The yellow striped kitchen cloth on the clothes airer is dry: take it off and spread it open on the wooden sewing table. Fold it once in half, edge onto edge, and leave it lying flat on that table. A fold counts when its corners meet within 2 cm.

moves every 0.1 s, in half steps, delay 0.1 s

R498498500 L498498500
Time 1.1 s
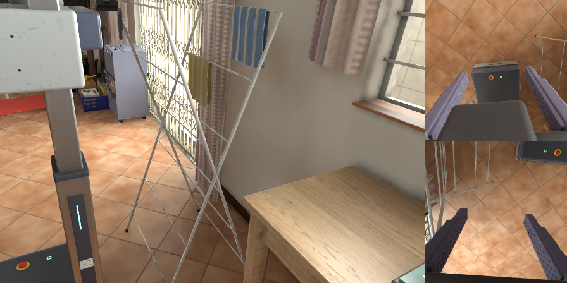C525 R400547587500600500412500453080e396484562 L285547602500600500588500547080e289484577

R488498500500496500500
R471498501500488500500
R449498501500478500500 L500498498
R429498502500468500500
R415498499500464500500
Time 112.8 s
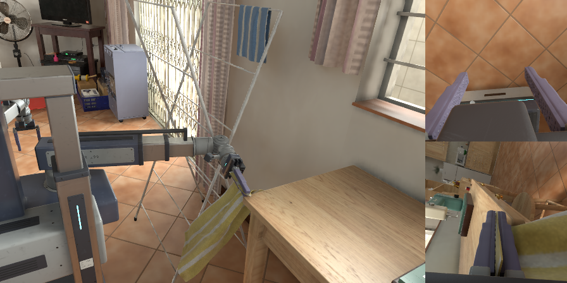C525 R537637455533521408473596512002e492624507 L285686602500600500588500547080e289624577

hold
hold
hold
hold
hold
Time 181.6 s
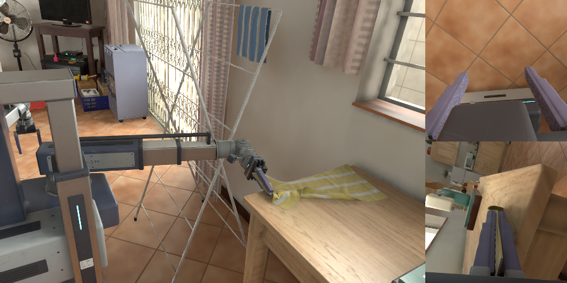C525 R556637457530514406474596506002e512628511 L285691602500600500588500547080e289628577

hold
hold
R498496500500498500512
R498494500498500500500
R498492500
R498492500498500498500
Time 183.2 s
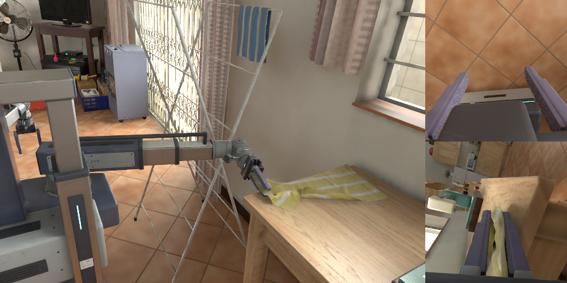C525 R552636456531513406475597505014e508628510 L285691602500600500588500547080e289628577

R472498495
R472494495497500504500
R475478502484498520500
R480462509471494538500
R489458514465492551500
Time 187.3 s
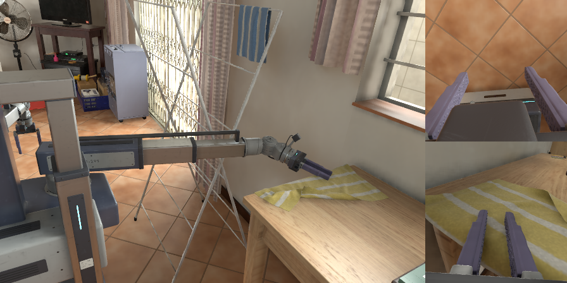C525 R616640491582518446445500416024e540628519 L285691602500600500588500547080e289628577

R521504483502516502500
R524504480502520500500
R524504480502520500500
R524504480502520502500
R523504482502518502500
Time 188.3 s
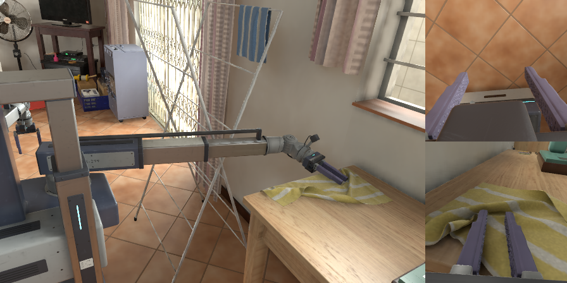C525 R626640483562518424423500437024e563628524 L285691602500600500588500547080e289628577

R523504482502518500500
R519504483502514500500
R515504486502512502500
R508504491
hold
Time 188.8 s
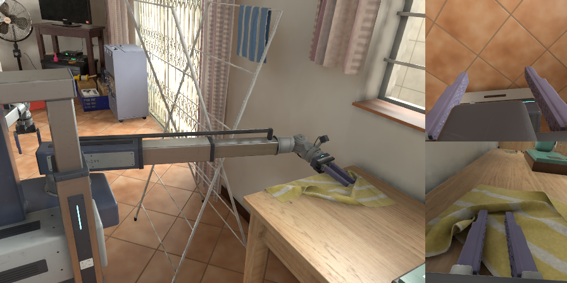C525 R630640480554518418416500445024e572628526 L285691602500600500588500547080e289628577

hold
hold
hold
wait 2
R493486507495502495500
R479466517487502492500
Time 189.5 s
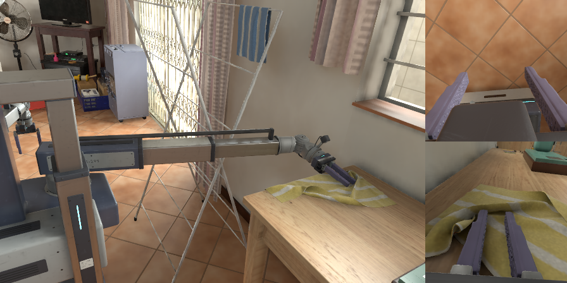C525 R630639480554517417416500446024e572628526 L285691602500600500588500547080e289628577

R449450526482506489500
R420446527480508488476
R400452517484512489500
R391462499487514492500
R388474480491516494500
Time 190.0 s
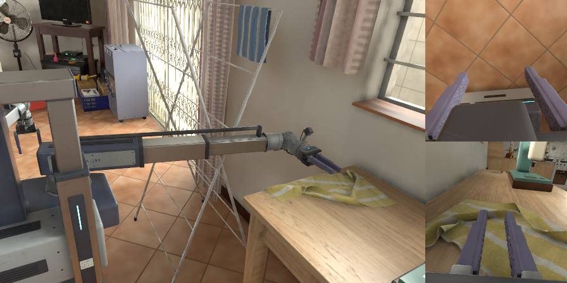C525 R611629484548501412412500452024e557628532 L285691602500600500588500547080e289628577

R388482468494516497500
R393490459498516500500
R394494453500516500500
R398500446502516500500
R401504442504514501500
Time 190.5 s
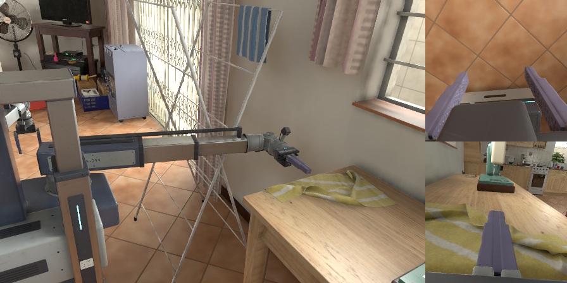C525 R585628474536499407407500464000e538628526 L285691602500600500588500547080e289628577

R405514439508510503500
R411524438511508504500
R432530448513504504500
R452530463513502504500
R475518481510502504500
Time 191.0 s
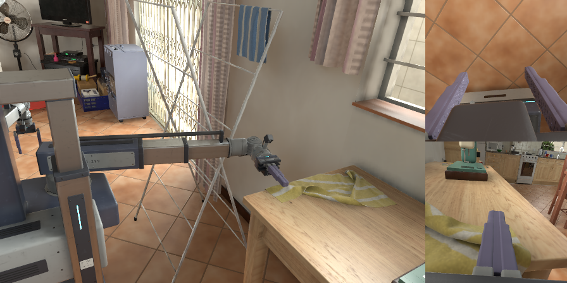C525 R567634461531508405405500468000e522628515 L285691602500600500588500547080e289628577

hold
R498500500
hold
hold
R498502500502500500500
R496508499504500501500
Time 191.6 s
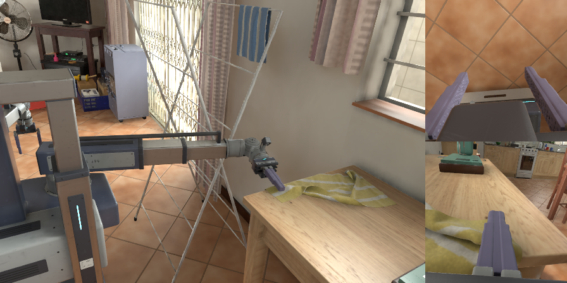C525 R565635460530511405405500469000e522628514 L285691602500600500588500547080e289628577

R494514497508500501500
R492520499510500502500
R492518499510500504500
R494514499508500503500
hold
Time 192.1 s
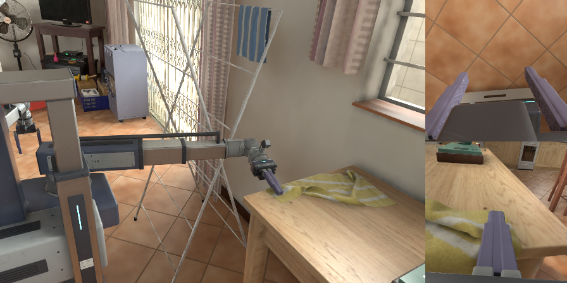C525 R564640460530518406405499469000e521628513 L285691602500600500588500547080e289628577

R496502499
R492502499502504500500
R484502499502510500500
R474502497502516500500
R466502496502520500500
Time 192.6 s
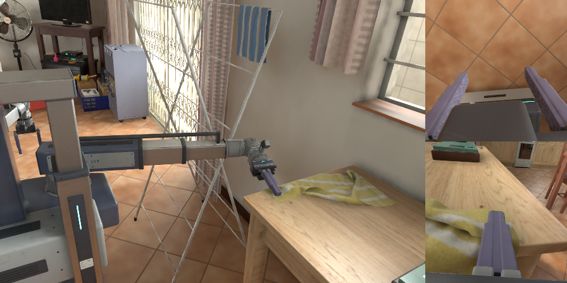C525 R562640459525518405403500474000e521628513 L285691602500600500588500547080e289628577

R462502495502524500500
R460502495502524500500
R460502495502524500500
R460502495502524500500
R468502496502520500500
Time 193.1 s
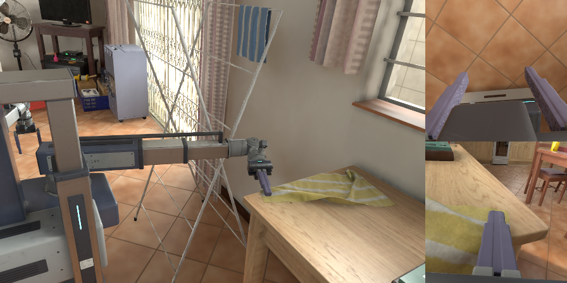C525 R553640458507518402400500493000e524628514 L285691602500600500588500547080e289628577

R476502498502516500500
R484502499
hold
hold
hold
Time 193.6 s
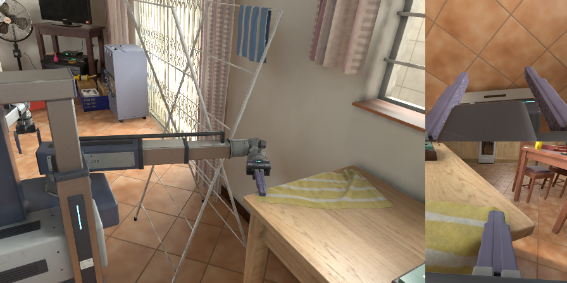C525 R550640458500518402400500500000e525628514 L285691602500600500588500547080e289628577

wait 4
R498492500498502500500
R502482500492500501540
R521476510490498500540
R541478519492496501540
R556482528494496499540
R558484528494494499540
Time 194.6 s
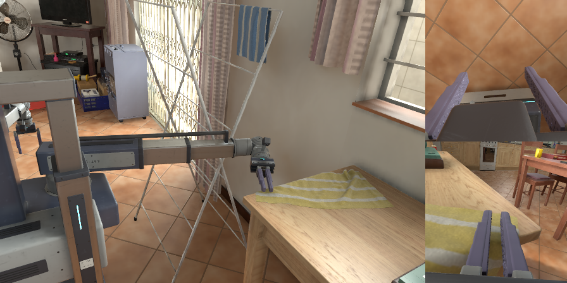C525 R557636461502512401400499498021e531628518 L285691602500600500588500547080e289628577

R556488528496494499540
R558492526498494500540
R558498528500494500540
R556504528502494500532
R545508522506494501500
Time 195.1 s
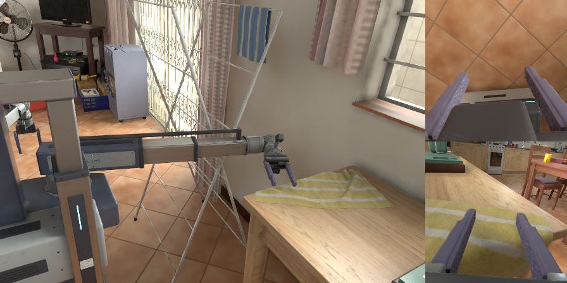C525 R571635468507511401400499493066e543628524 L285691602500600500588500547080e289628577

R532510516506496499500
R517506507
R506500503
hold
hold
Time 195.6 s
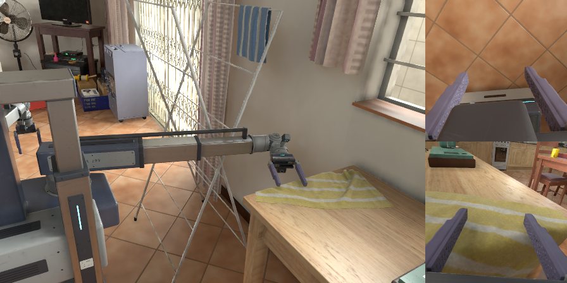C525 R576637470508514401400500492080e546628526 L285691602500600500588500547080e289628577

R498498500502500500500
R498502500
R498506500504500501500
R498510500506500501500
R498510500506500501500
R498506500
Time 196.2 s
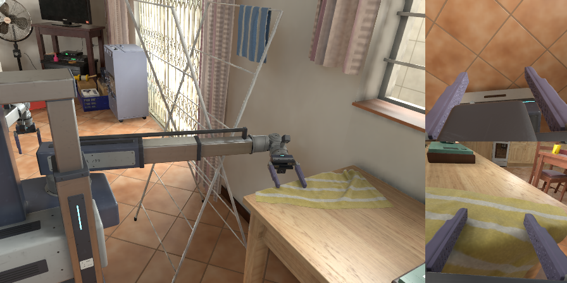C525 R576639470508517402400499492080e546628525 L285691602500600500588500547080e289628577

R498500500502500498500
R498500500
R496500497502498500500
R495500493502494500500
R490500488502490500500
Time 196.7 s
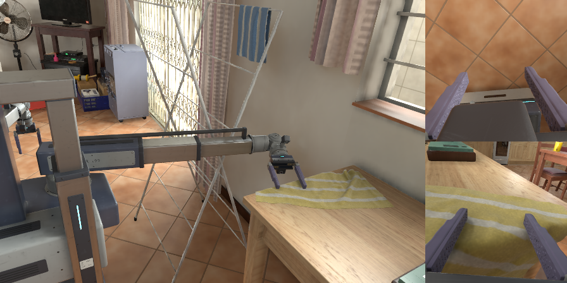C525 R576640470510518402401500490080e545628525 L285691602500600500588500547080e289628577

R486500485502488500500
R485500483502486500500
R485500483502486500500
R485500483502486500500
R487500483502486500500
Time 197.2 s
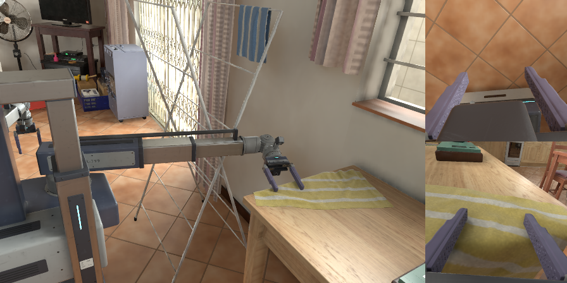C525 R573640467521518404402500479080e535628521 L285691602500600500588500547080e289628577

R487500483502486500500
R487500483502486500500
R484500485502488500500
R484500485502488500500
R488500488502490500500
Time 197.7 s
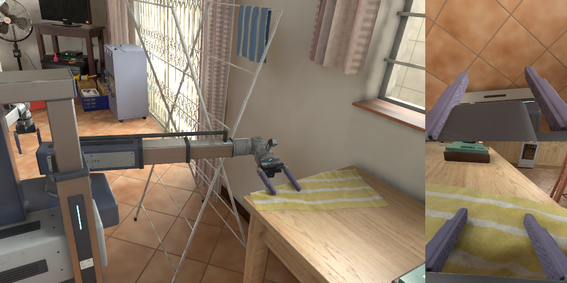C525 R570640463531518407405500468080e526628516 L285691602500600500588500547080e289628577

R490500488502492500500
hold
R497500495502498500500
R498500500
hold
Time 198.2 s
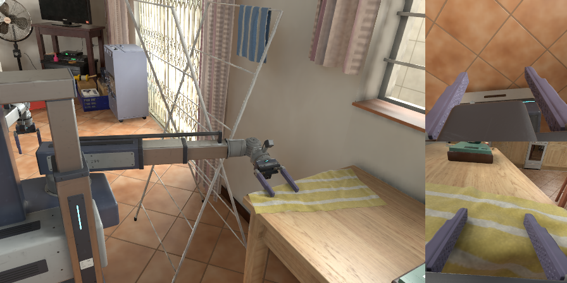C525 R569640462535518408407500464080e523628514 L285691602500600500588500547080e289628577

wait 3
R498492500498500500500
R498484502494500499500
R498482512492504497500
R497486526494510497500
R496494534498512500500
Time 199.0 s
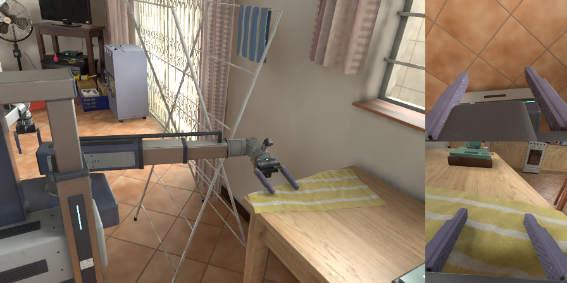C525 R569637464533514407406500467080e524628517 L285691602500600500588500547080e289628577

R496500532502512500500
R496510522506508501500
R498514510508504501500
R498510502
R498502498
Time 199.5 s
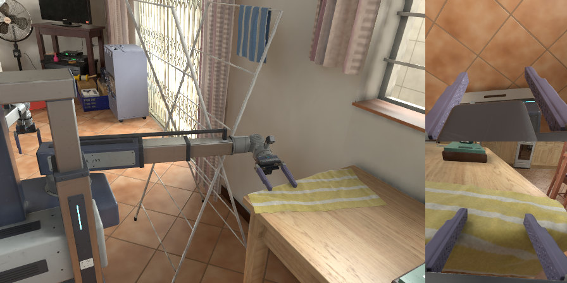C525 R569639469527518405404500473080e527628521 L285691602500600500588500547080e289628577

R499500496
R499500492502498500500
R502500486
R505500481502496500500
R506500479502496500500
R506500479502494500500
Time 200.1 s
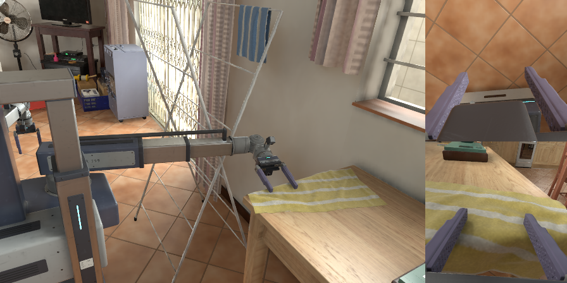C525 R569640466529518406404500471080e527628518 L285691602500600500588500547080e289628577

R506500479
R506500479502496500500
R505500483502496500500
R502500486
hold
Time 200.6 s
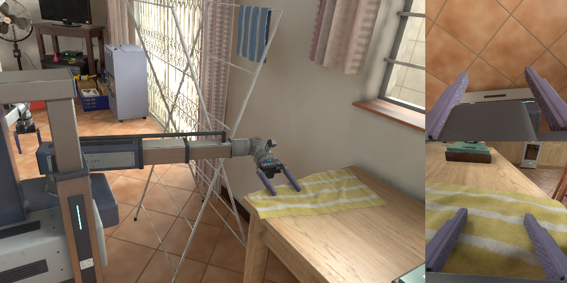C525 R571640462532518407405500467080e526628515 L285691602500600500588500547080e289628577

hold
hold
hold
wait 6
R500492498498498500500
R498484500494498499500
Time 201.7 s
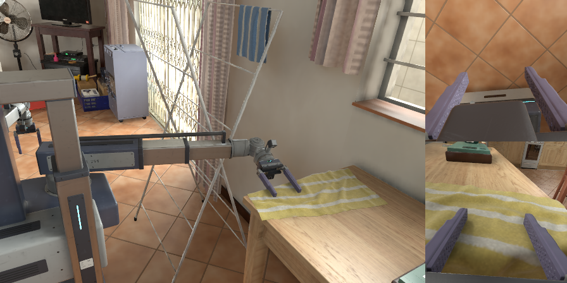C525 R571639462532518407406500467080e526628514 L285691602500600500588500547080e289628577

R484482507492500499500
R468484519494504497500
R459492527498504498500
R459502525502504500500
R473510518506502503500
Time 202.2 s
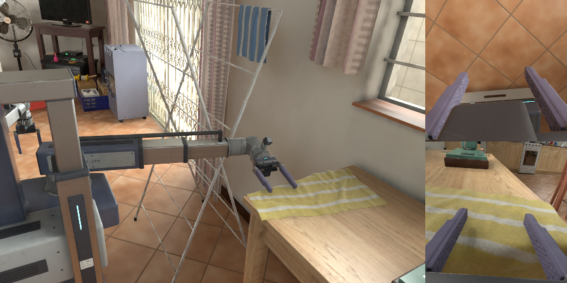C525 R565637465531514406405500468080e521628518 L285691602500600500588500547080e289628577

R486514508508502503500
R496510501
R498504498
R499500494502498500500
R500500490
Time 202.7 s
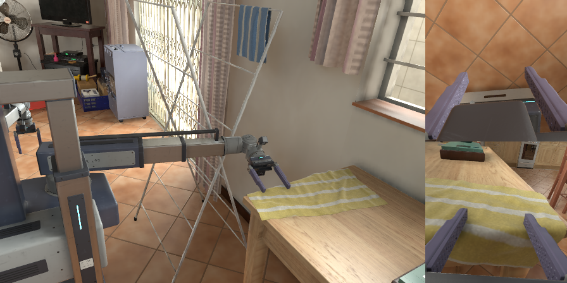C525 R563639467530518406405500469080e519628519 L285691602500600500588500547080e289628577

R501500482502498500500
R504500478502498500500
R504500474502496500500
R502500476
R502500478502496500500
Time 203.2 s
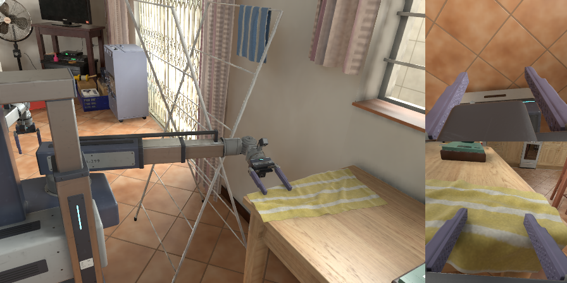C525 R564640463533518407406500467080e519628514 L285691602500600500588500547080e289628577

R501500484
R500500490
hold
hold
hold
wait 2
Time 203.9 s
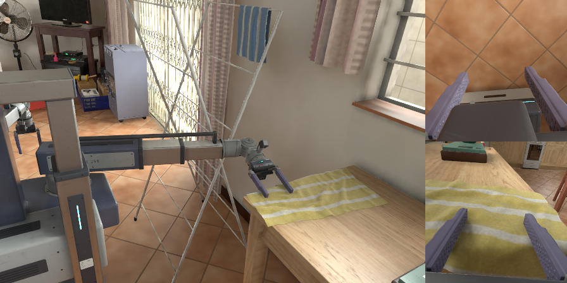C525 R564640460534518408406500466080e518628512 L285691602500600500588500547080e289628577

R500492498498498500500
R498484500494500499500
R492482509492502497500
R486486524
R482494531498502500500
R483500529502504500500
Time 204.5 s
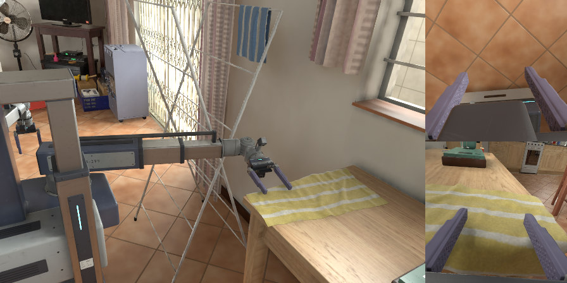C525 R562637464533514407406500466080e517628516 L285691602500600500588500547080e289628577

R488510520506504501500
R495514507508502503500
R498510500506500503500
hold
R499500496
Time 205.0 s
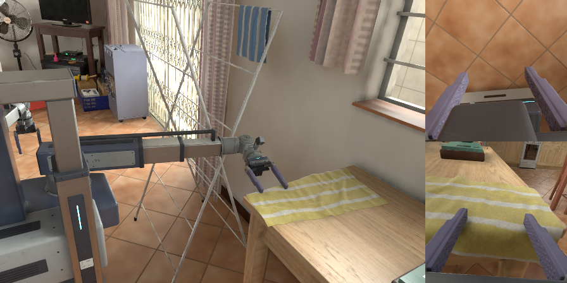C525 R561640466532518407405500468080e517628518 L285691602500600500588500547080e289628577

R500500490
R503500484502498500500
R506500479502496500500
R506500477
R506500477502496500500
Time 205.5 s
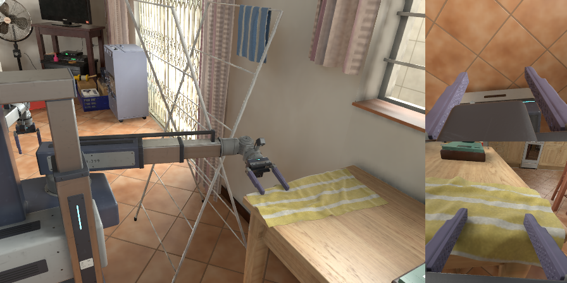C525 R562640463533518407406500466080e516628515 L285691602500600500588500547080e289628577

R505500481
R503498484500496498500
R495484495497496491500
R487470506496494479500
R474462522499490459500
